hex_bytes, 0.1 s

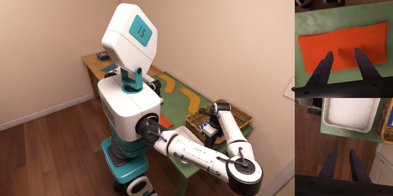R 309 734 531, 0 100 0, 83 0 56, 30. L 44 874 941, 0 100 1, -57 -1 82, 56. Base. Camera 944, -1 61 79, 100 2 0

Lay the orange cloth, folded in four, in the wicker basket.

800800800800800800C477F47FC87E80080080090D800800800
